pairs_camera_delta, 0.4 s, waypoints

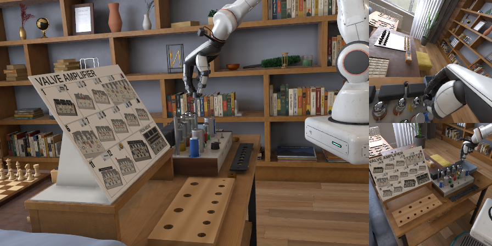R 44 -125 1405, -3 99 12, -64 -11 76, 15, tips 21 46 176, 33 80 178, 9 84 177, -14 61 80, -31 59 72. Base. Camera 1178, -6 -98 -20

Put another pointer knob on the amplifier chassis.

position x=+52 y=+6 z=-28 rotation rx=+2.0 ry=+26.9 rz=+4.6 grip=-14 thumb thumb_x=+2 thumb_y=+27 thumb_z=-9 index index_x=-3 index_y=-14 index_z=-5 middle middle_x=-1 middle_y=-14 middle_z=-6 ring ring_x=+0 ring_y=+0 ring_z=+0 little little_x=+1 little_y=+0 little_z=+0 | base forward=+0 left=+0 turn_left=+0.0
